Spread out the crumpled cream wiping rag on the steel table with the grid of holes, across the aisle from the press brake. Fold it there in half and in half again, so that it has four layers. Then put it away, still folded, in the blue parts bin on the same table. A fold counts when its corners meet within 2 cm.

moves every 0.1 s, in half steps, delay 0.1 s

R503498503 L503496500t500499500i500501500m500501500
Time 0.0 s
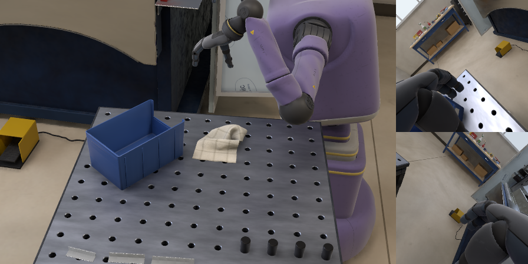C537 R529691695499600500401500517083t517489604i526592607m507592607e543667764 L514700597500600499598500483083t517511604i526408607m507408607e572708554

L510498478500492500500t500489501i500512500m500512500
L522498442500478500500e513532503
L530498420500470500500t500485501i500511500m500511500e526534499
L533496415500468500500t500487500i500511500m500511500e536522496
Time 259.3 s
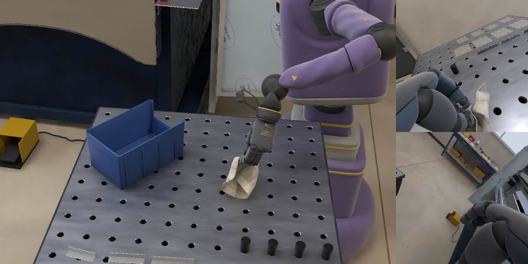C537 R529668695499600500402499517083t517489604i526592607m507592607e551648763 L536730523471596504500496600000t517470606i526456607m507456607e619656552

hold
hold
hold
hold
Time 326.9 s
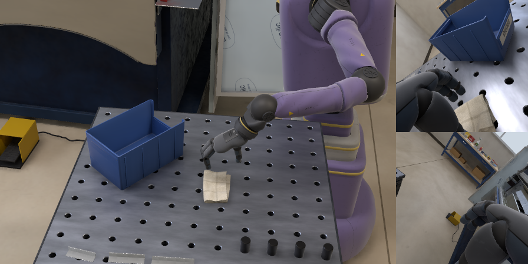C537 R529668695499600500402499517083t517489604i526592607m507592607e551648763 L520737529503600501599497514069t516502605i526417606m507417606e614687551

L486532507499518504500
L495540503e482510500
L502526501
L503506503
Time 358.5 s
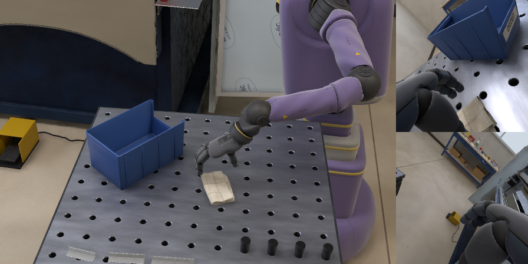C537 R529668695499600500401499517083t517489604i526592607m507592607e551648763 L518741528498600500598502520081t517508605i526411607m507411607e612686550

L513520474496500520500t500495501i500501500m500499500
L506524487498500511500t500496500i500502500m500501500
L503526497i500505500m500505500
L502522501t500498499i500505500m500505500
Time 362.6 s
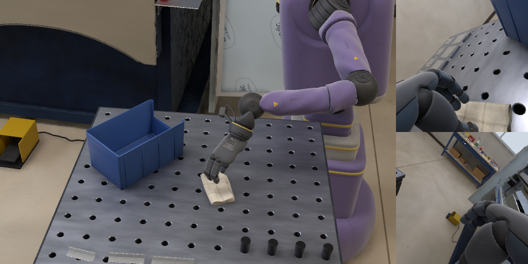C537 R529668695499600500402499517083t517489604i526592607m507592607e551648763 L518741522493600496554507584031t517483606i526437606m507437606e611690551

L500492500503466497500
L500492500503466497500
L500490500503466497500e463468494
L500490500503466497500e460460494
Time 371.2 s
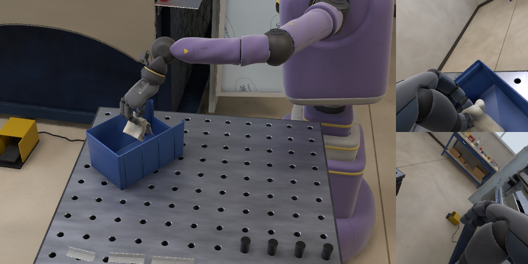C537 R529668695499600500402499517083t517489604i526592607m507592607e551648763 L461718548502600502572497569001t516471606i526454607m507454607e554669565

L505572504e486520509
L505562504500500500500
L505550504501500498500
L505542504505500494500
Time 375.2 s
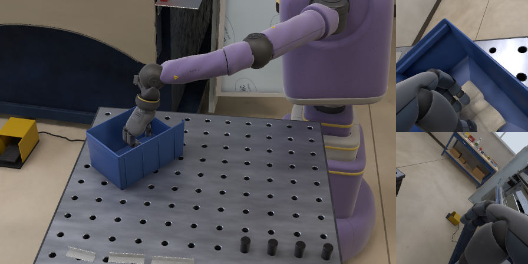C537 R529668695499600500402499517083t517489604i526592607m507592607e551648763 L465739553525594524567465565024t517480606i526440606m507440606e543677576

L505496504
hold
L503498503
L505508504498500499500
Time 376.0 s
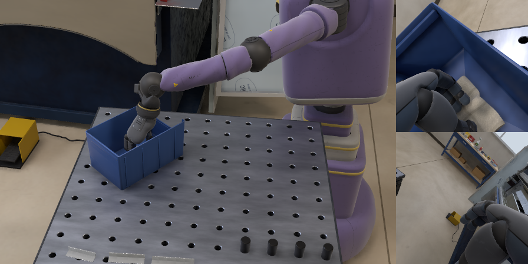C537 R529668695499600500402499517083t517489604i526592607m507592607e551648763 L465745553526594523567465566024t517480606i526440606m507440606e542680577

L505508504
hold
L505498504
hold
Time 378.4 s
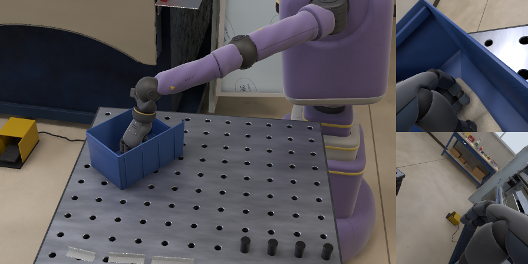C537 R529668695499600500402499517083t517489604i526592607m507592607e551648763 L462748553526594523567465566024t517480606i526440606m507440606e535685588

hold
L504494501496500505500
L510494504493500508500
L517496505494500510500
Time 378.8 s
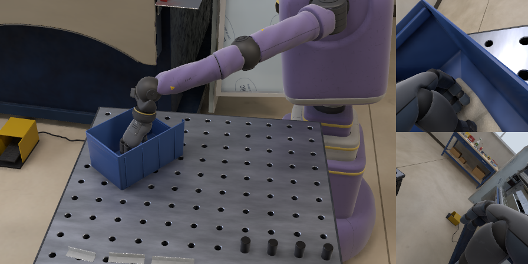C537 R529668695499600500401499517083t517489604i526592607m507592607e551648763 L462748553524595521567468566024t517480606i526440606m507440606e537684585

L515498508494500510500
L511498509492500509500
L512500508488500514500
L515502508487500515500
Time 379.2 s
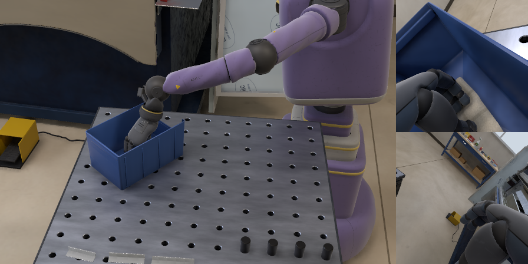C537 R529668695499600500401499517083t517489604i526592607m507592607e551648763 L464748554517597515570477568024t517480606i526440606m507440606e546679573

L513504506492500512500
L507504504
L504504501
hold
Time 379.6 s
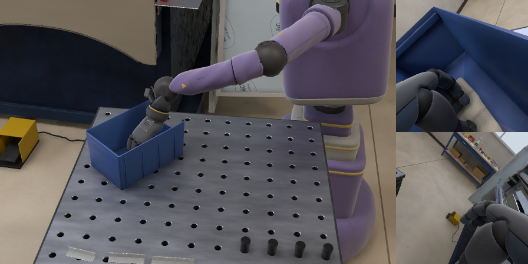C537 R529668695499600500402499517083t517489604i526592607m507592607e551648763 L465749554509599510571486569023t517480606i526441606m507441606e551678568

Li500499501m500499501
hold
L506502502498500499500i500498501m500498501
L506500502
L500500503
L486500504e473502524
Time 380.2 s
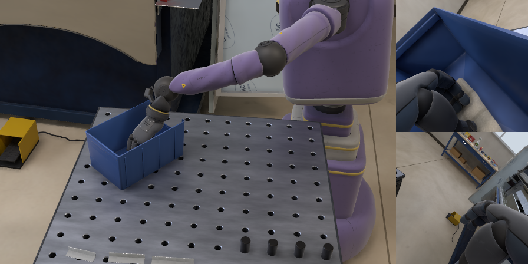C537 R529668695499600500402499517083t517489604i526592607m507592607e551648763 L465749554509599509571487569024t517480605i526441606m507441606e551678567

L475500507i500498501m500498501
L469500510
L469500510
L469498510
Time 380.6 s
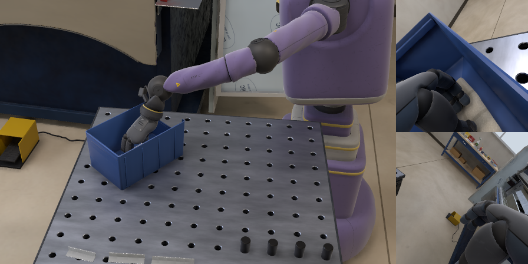C537 R529668695499600500402499517083t517489604i526592607m507592607e551648763 L460749555509599509571487569024t517480605i526441607m507441607e546679573

L475498507
L488500505i500498500m500498500
hold
hold
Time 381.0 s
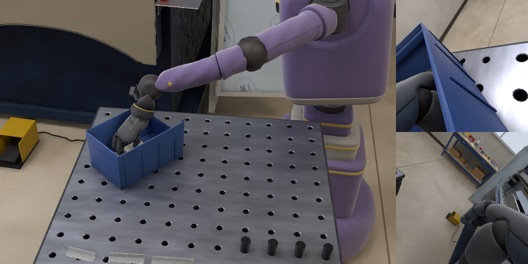C537 R529668695499600500402499517083t517489604i526592607m507592607e551648763 L455749556510599510571486569024t517480605i526440607m507440607e540682580

hold
L506482502
L507468504
L516464500i500500501
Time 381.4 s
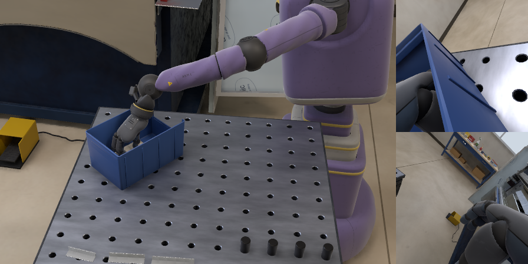C537 R529668695499600500401499517083t517489604i526592607m507592607e551648763 L455748556510599509571486569025t517480605i526439607m507439607e540681579

L525468498503502500500i500501500m500501500
L539476495505500497500
L551484494504500495500
L556488494504500495500
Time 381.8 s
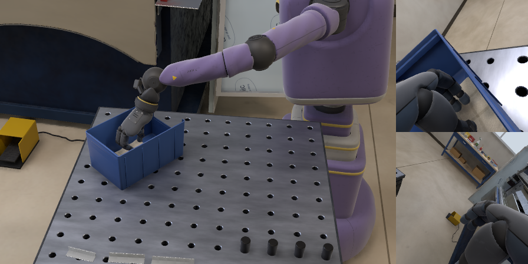C537 R529668695499600500401499517083t517489604i526592607m507592607e551648763 L459742555511599511571484569025t517480605i526439607m507439607e546676572

L556492494505500494500
L535494496
hold
L503496503
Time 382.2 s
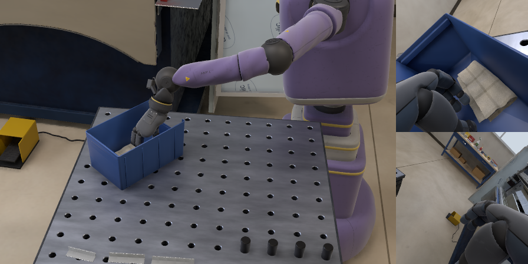C537 R530668695499600500402499517083t517489604i526592607m507592607e551648763 L470741554514598514570480568025t517480605i526440607m507440607e555675564

hold
L506498502
L515512508495502496500e497498503
L525528511492502493500e496500502
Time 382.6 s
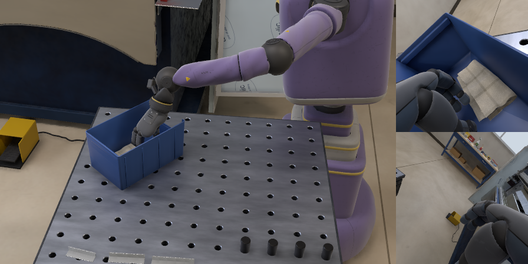C537 R529668695499600500402499517083t517489604i526592607m507592607e551648763 L470741554514598514570480568025t517480605i526440607m507440607e555675564

L522530511494502495500
L515526508497500497500
L507520504498500499500
L503512503
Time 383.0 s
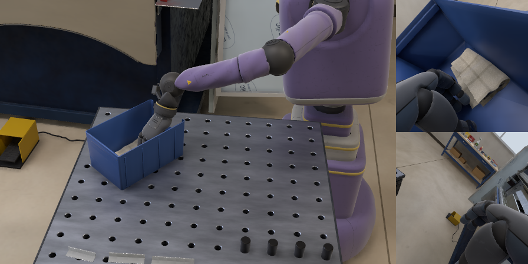C537 R529668695499600500402499517083t517489604i526592607m507592607e551648763 L474748555518598510570480568025t517480605i526440607m507440607e556675564

L503506503
hold
hold
L503502505
L502502507
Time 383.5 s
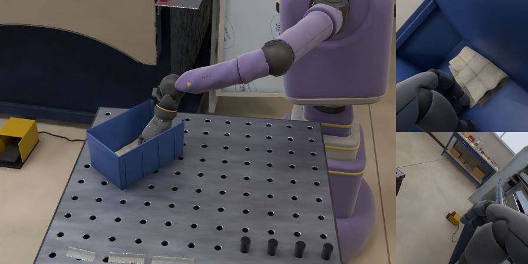C537 R530668695499600500402499517083t517489604i526592607m507592607e551648763 L473749555517598509570481568023t517480605i526441606m507441606e555676564

L501500508i500498501
L499500510
L499500510
L499500510i500497501
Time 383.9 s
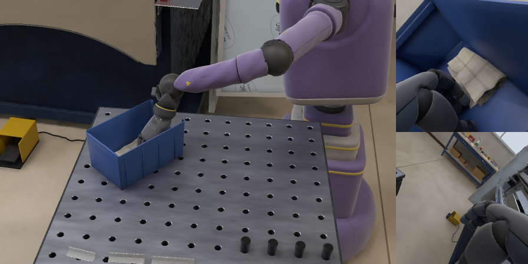C537 R529668695499600500402499517083t517489604i526592607m507592607e551648763 L473749557518598509571481568023t517480605i526441606m507441606e555676565

L499500510
L498500509
L499500507
hold
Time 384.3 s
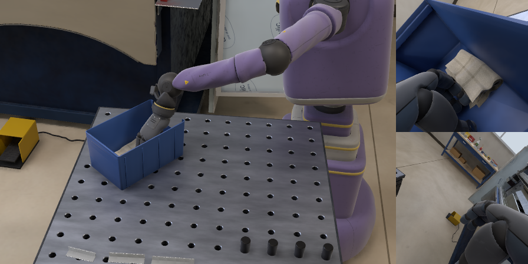C537 R529668695499600500402499517083t517489604i526592607m507592607e551648763 L472749558518598510570481568023t517480605i526441606m507441606e554676566

Li500497501
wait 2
L503496503
L503492503i500496501
L504488501
L506484500
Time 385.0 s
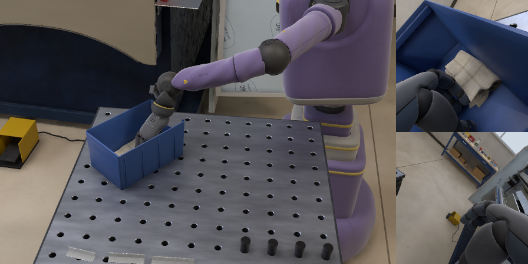C537 R529668695499600500402499517083t517489604i526592607m507592607e551648763 L472749558518598510570480568025t517480605i526440607m507440607e553676566

L505482497i500501500
L505480494
L504476493502500501500
L499472492503500503500
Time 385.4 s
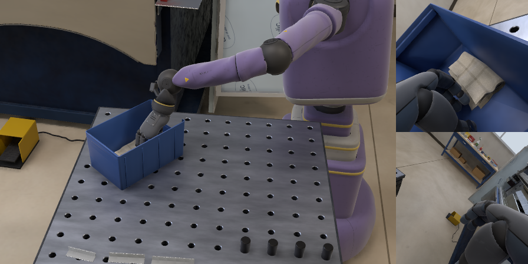C537 R529668695499600500402499517083t517489604i526592607m507592607e551648763 L472746557518598510570480568025t517480605i526439607m507439607e555675565

L494468489506498505500
L491468486506498505500
L495480493503498505500
L500490500500500503500
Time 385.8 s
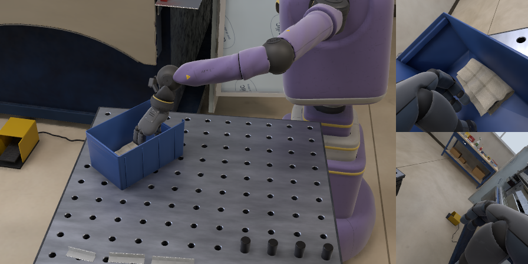C537 R529668695499600500402499517083t517489604i526592607m507592607e551648763 L470740555515598513570480568025t517480605i526440607m507440607e556674564

hold
hold
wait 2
L502498501
hold
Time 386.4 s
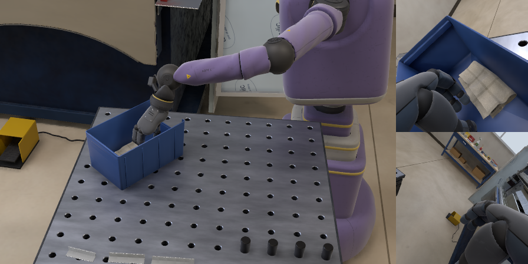C537 R529668695499600500402499517083t517489604i526592607m507592607e551648763 L470739554514598514571480568025t517480605i526440607m507440607e556674564

hold
hold
L500498500489500509500
L498498499481498518500
L500498500477498523500
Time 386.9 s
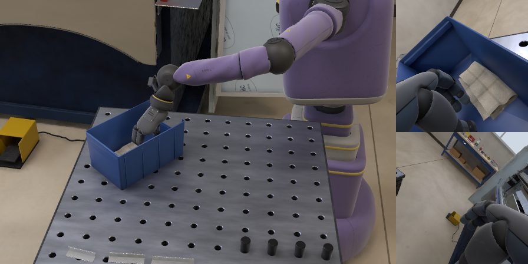C537 R529668695499600500402499517083t517489604i526592607m507592607e551648763 L470740554512599511571484569025t517480605i526440607m507440607e556674563

L500498500476500524500
L497498500477500523500
L497498500477500523500
L498500499477498523500
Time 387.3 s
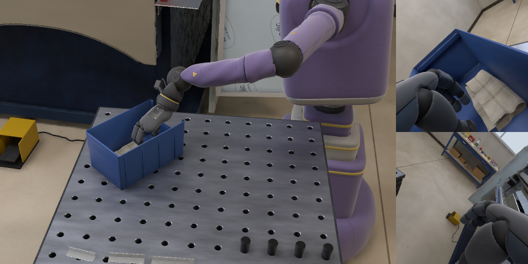C537 R529668695499600500402499517083t517489604i526592607m507592607e551648763 L468740553494600494571509569025t517480605i526440607m507440607e560674561

L498500499477498523500e499504502
L497498500477500523500
L497498500479500524500
L500498500487500515500
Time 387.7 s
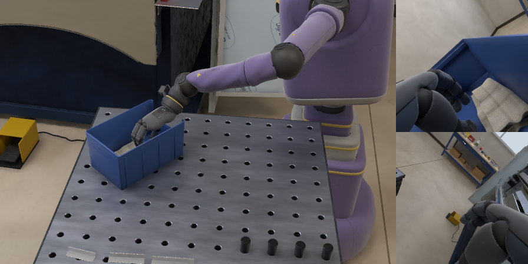C537 R529668695499600500402499517083t517489604i526592607m507592607e551648763 L466740553477595477568532566025t517480605i526440607m507440607e561676560

hold
L502496501
hold
L503498503501502498500
L501498511504512493500
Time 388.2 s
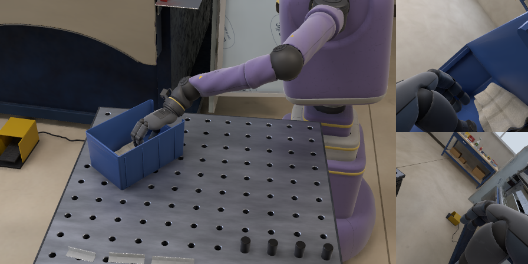C537 R529668695499600500402499517083t517489604i526592607m507592607e551648763 L466740552471591472565541564025t517480605i526440607m507440607e561677560

L500498518509524487500
L500500521512528484500
L500500521512528484500
L500502521512530484500
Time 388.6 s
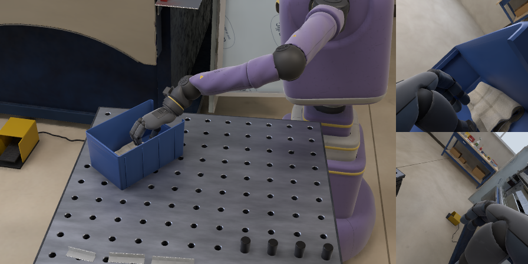C537 R529668695499600500402499517083t517489604i526592607m507592607e551648763 L466741556476595481577531556025t517480605i526440607m507440607e563676559

L500502518510528485500
L501504514506518490500
L502508513504510495500
L502510510
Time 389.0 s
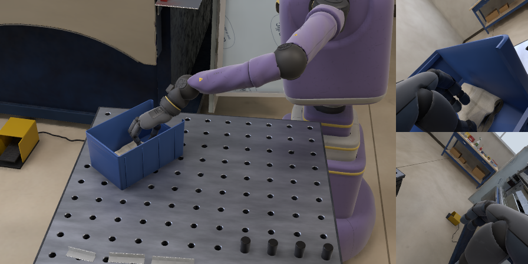C537 R529668695499600500401499517083t517489604i526592607m507592607e551648763 L465743560484598492589518542025t517480605i526440607m507440607e563675559

L503512505
L503512505
L503512505
L503506503
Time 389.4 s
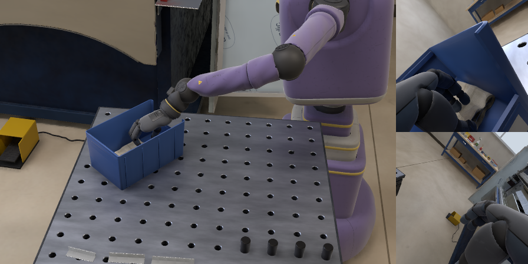C537 R529668695499600500402499517083t517489604i526592607m507592607e551648763 L466746561485599493590517540025t517480605i526440607m507440607e562676560

hold
hold
L499496504499496502500
L493498508499494502500e478496513
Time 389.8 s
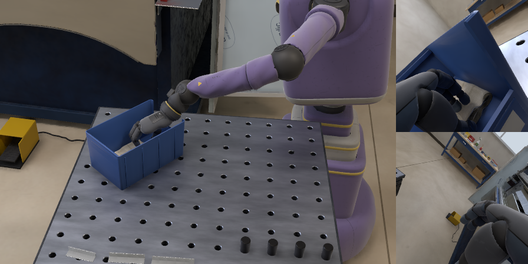C537 R529668695499600500402499517083t517489604i526592607m507592607e551648763 L466748561484599493590517540025t517480605i526440607m507440607e562676560

L492498506499494502500
L492496503499494504500
L496496502498496506500
L497496497
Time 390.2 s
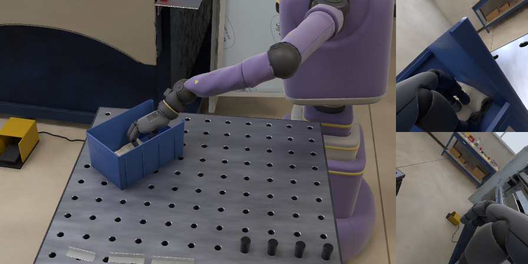C537 R529668695499600500402499517083t517489604i526592607m507592607e551648763 L463748562483598492588519544025t517480605i526440607m507440607e559676562

L497494497497500503500
L497494497496500505500
L498492499
L498490499500500503500
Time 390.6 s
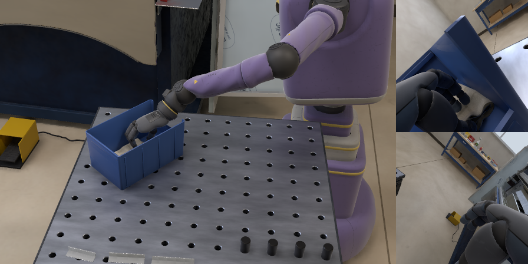C537 R529668695499600500402499517083t517489604i526592607m507592607e551648763 L462748561480597489587523544025t517480605i526440607m507440607e559676562

L498488499500500503500
L500490497497500503500
L500490497
L500490497499500502500
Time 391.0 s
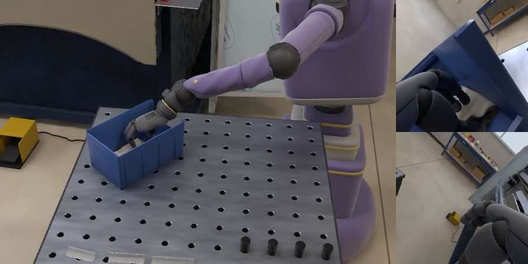C537 R529668695499600500402499517083t517489604i526592607m507592607e551648763 L461746560478597489586525544025t517480605i526440607m507440607e559676562

L500492500
hold
hold
L504496498
L507498495
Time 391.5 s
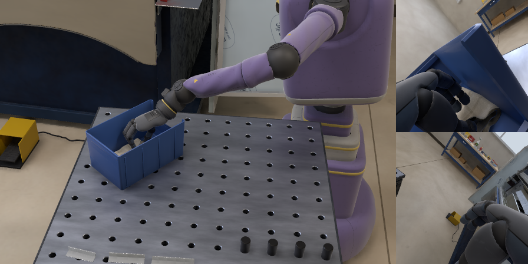C537 R529668695499600500401499517083t517489604i526592607m507592607e551648763 L461746560478597488586525544025t517480605i526440607m507440607e559676562

L508498494
L507498495
L507498495
L508498494
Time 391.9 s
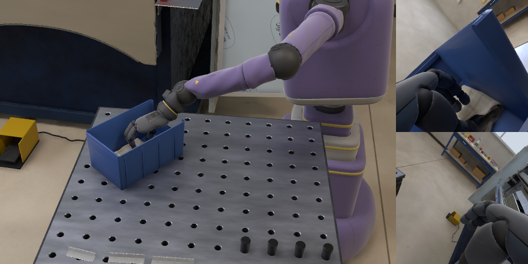C537 R529668695499600500402499517083t517489604i526592607m507592607e551648763 L462746559478597488586525544025t517480605i526440607m507440607e560676561

L507498495
L508496497
L510496495
L507498495
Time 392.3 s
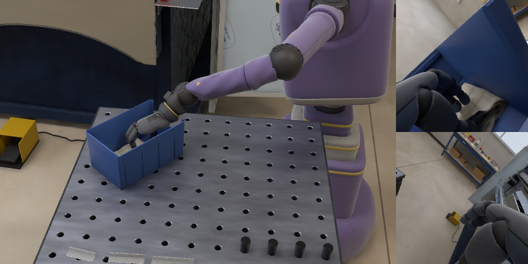C537 R529668695499600500401499517083t517489604i526592607m507592607e551648763 L463746557478597488586525544025t517480605i526440607m507440607e561676560

L504498498
L504496501
hold
hold
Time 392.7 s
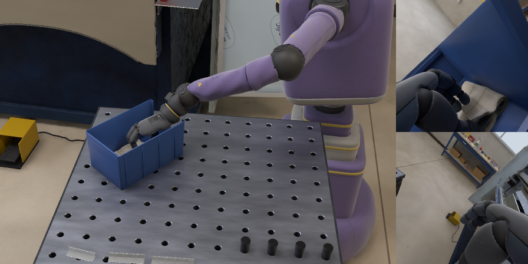C537 R529668695499600500401499517083t517489604i526592607m507592607e551648763 L464747556478597488586525544025t517480605i526440607m507440607e562677560

L504496498500494500500
L508498497500488500500
L511498496501486498500
L510496495501486498500
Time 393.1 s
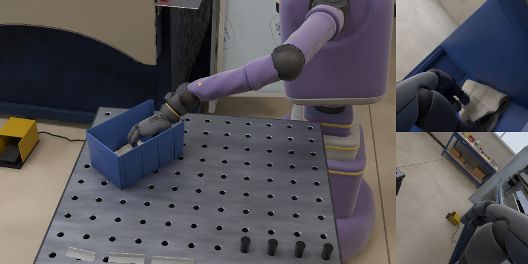C537 R529668695499600500402499517083t517489604i526592607m507592607e551648763 L464747556478597487584525548025t517480605i526440607m507440607e562677560

L510496495501486498500
L511498496501488498500
L511496496501486498500
L511494496501486498500
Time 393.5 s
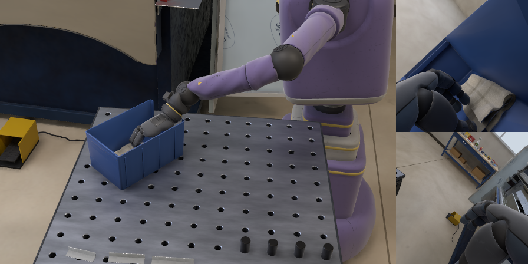C537 R529668695499600500402499517083t517489604i526592607m507592607e551648763 L466747554481597486579524556025t517480605i526440607m507440607e562677560

L513492498501486498500
L513492498500486497500
L508494499
L504496501500498500500
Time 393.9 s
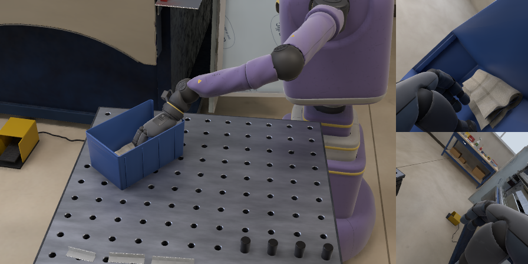C537 R529668695499600500402499517083t517489604i526592607m507592607e551648763 L468746553484598485573522565025t517480605i526440607m507440607e562676560

hold
hold
L499492507499504502500
L495490512497508503500
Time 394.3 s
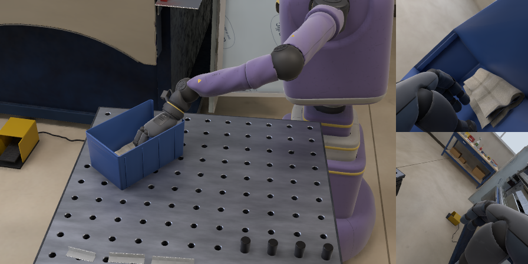C537 R529668695499600500402499517083t517489604i526592607m507592607e551648763 L469746553484598485572522565025t517480605i526440607m507440607e562676560

L492490512496510505500
L494494510496510505500
L494498510498510506500
L495500509499510504500
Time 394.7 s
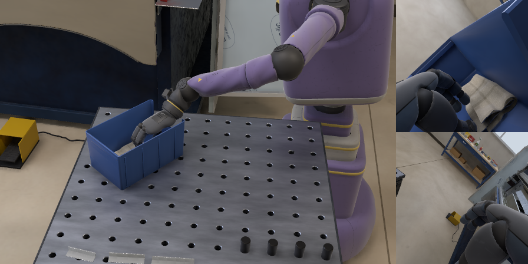C537 R529668695499600500402499517083t517489604i526592607m507592607e551648763 L467745555480597484576526559025t517480605i526440607m507440607e562677560

L498502506499508502500
L497502503
L497502503499502502500
L497502503499504502500
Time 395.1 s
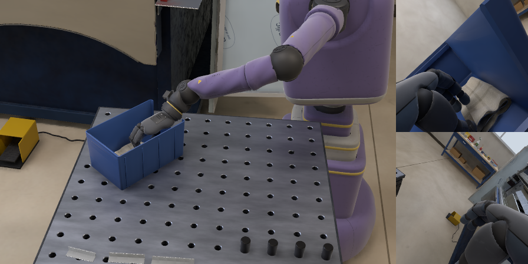C537 R529668695499600500402499517083t517489604i526592607m507592607e551648763 L465746556478596484579527555025t517480605i526440607m507440607e561677560

L497500503
L496498505
L496498505499502502500
L496498505
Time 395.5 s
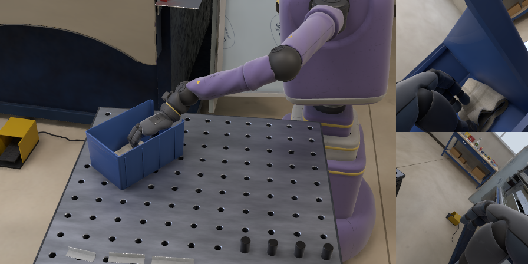C537 R529668695499600500402499517083t517489604i526592607m507592607e551648763 L464747557477596484580528554025t517480605i526440607m507440607e560678561

L496496505499502502500
L495496506
L496496505500502503500
L496496505
